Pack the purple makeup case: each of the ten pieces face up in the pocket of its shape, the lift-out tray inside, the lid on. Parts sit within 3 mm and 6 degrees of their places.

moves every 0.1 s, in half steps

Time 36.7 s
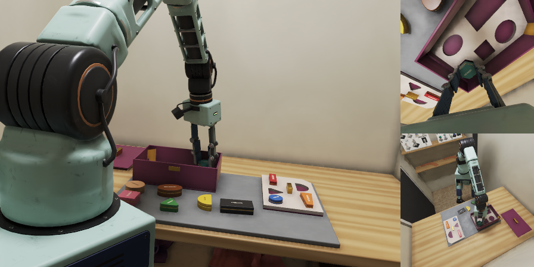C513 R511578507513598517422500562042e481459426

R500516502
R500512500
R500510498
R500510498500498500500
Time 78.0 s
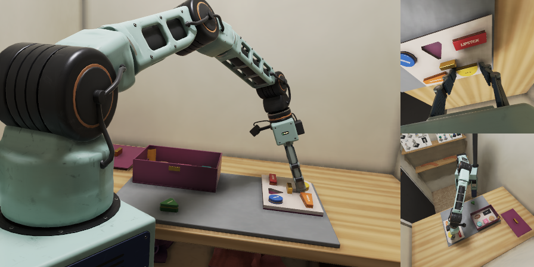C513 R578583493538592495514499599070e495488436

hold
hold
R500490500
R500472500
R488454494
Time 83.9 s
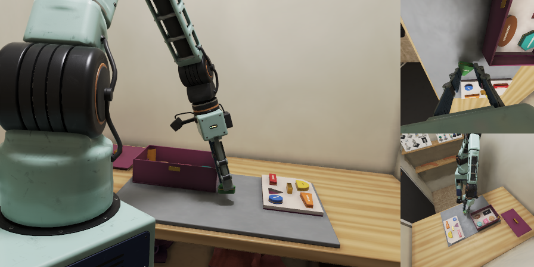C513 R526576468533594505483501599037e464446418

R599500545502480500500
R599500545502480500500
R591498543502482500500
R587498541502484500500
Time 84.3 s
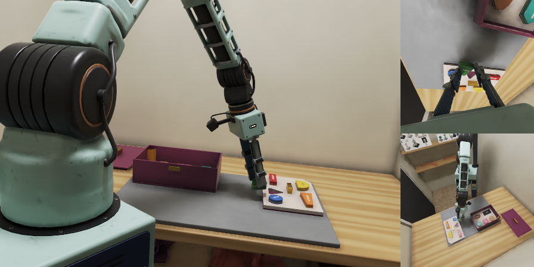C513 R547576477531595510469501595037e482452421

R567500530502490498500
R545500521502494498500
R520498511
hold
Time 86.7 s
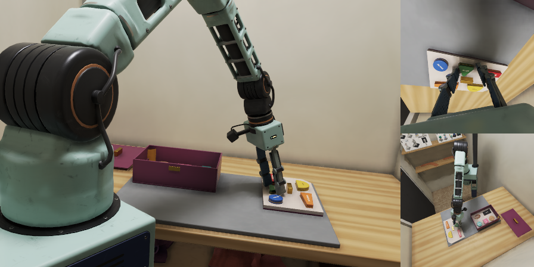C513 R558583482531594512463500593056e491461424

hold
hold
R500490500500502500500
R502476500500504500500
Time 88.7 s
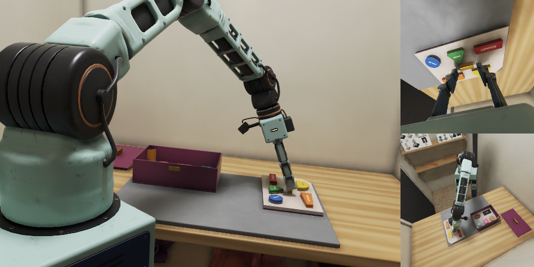C513 R569580484539592494514500599056e487473434

R500520500
R500514500
hold
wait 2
R500500500500500500472
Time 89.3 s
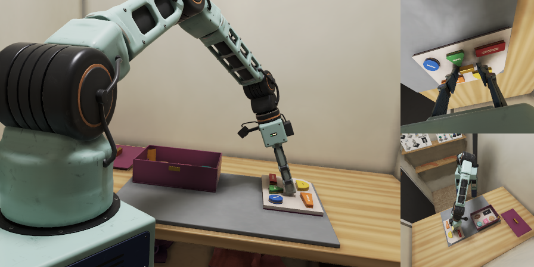C513 R569582484539592495514500599056e487475434

hold
hold
hold
hold
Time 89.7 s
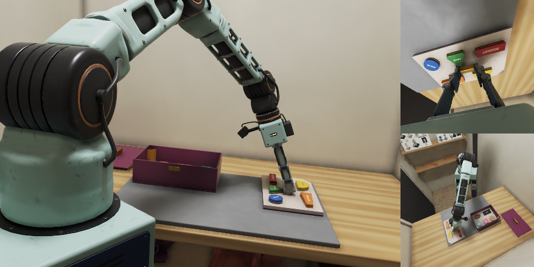C513 R569582484539592495514500599039e487475434

hold
R500490500500498500500
R500474500500494500500
R490450504500484500500
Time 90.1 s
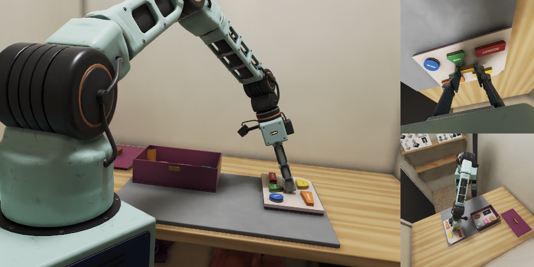C513 R569581484539592495513500599039e487473433

R470428507500472500500
R446422514500460500500
R423432518500450500500
R409456521498444500500
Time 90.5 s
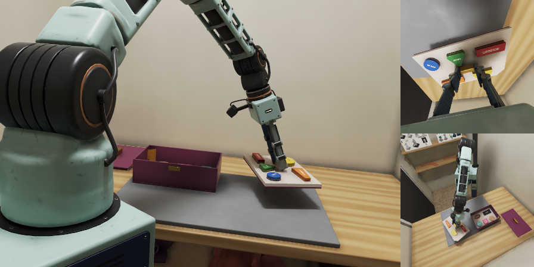C513 R558565487539592508483499598039e481457425

R401476523498442500500
R395490525498438502500
R395496523500436502500
R395498523500434502500
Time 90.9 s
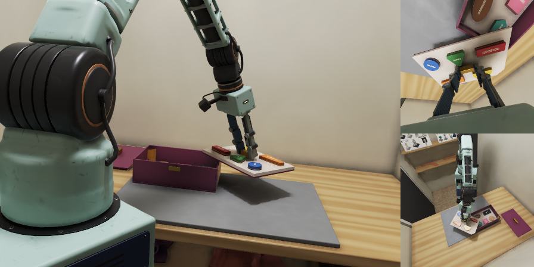C513 R535563492532592524440500580039e476446416

R395498523500436502500
R393498523500438502500
R395498523500442500500
R397496523500446500500
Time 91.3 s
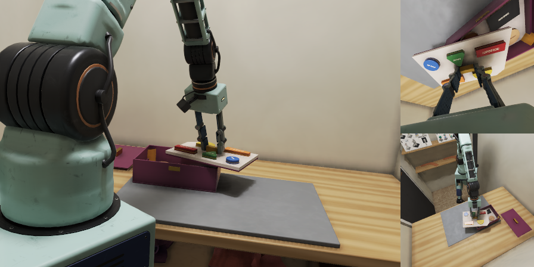C513 R512562497518592536410501543039e478441409

R403498521500454502500
R419498519500464502500
R442500512500478502500
R462500507500488502500
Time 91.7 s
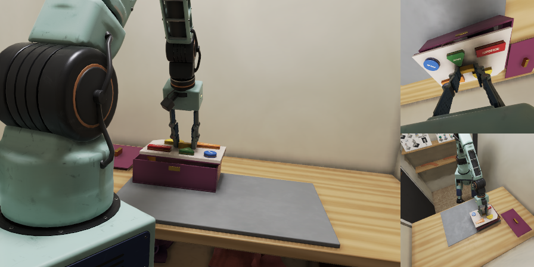C513 R494563501507592539401500517039e479441409

R486498502
R498498500500498500500
hold
hold
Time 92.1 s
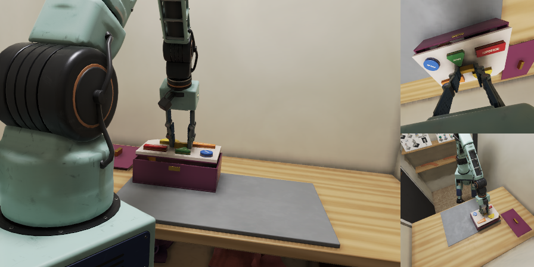C513 R492563502506592539401500514039e479441409

R500502500
R500506500
R500508500
R500508500
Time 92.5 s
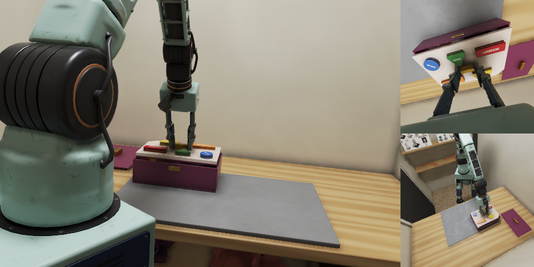C513 R493564502506592539401500514039e479442409

R500508500
R500510498
R500510498
R500512498
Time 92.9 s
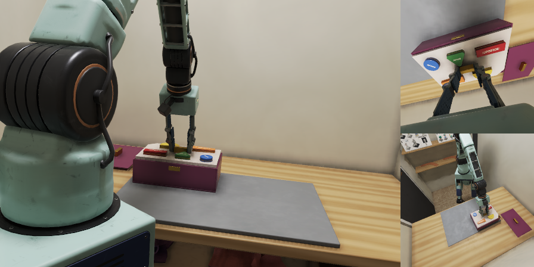C513 R492566501506592539401500514039e479443411

R500506502
hold
hold
hold
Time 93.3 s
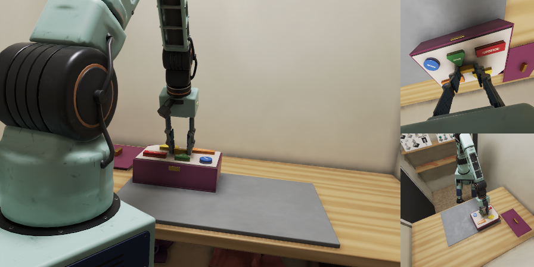C513 R492567502506592539401500514039e479443411

R500508498
R500516498
R500522500
R500522500
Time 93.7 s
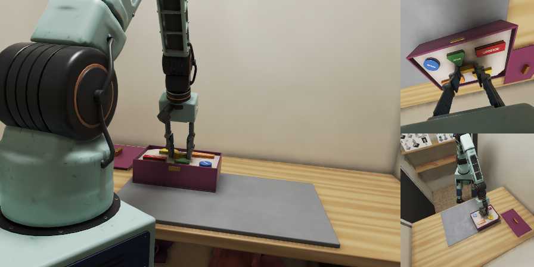C513 R492571502506592539401500514039e480445413

R502518500
R500514498
R500510498
R500506500
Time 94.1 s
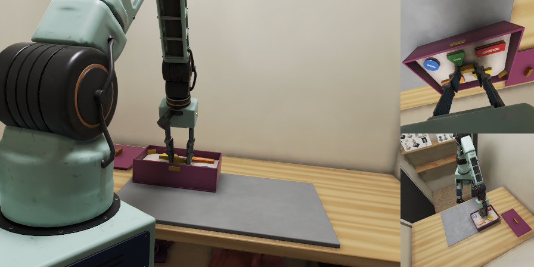C513 R493575502506592539401500514039e480446415

hold
hold
R500502500500500500514
R500502500500500500511
hold
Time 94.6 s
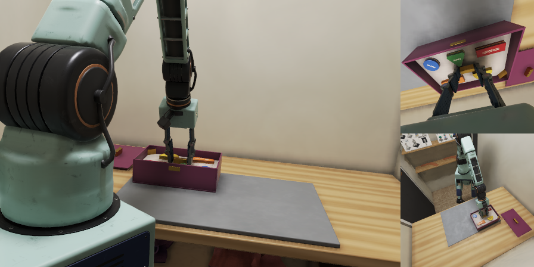C513 R493575502506592538401500514049e480447415

hold
R500496500
R500482500
R498464502
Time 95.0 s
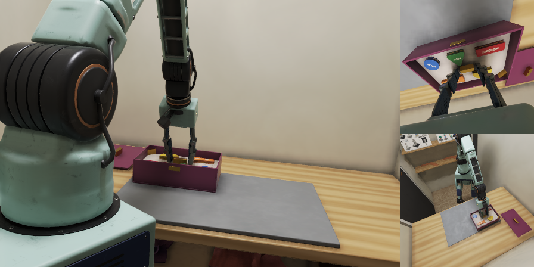C513 R493573502506592539401500514050e480446414

R482456513
R465458529
R442472550
R426486562
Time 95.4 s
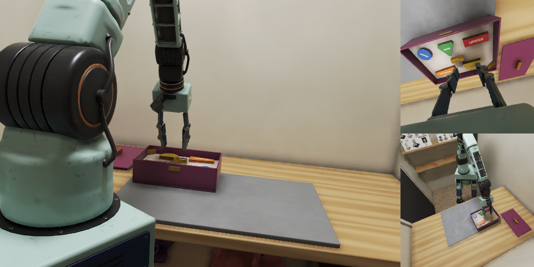C513 R487565506506592539401500514050e475444414

R418498567
R418500569e459532541
R416500569
R418500569
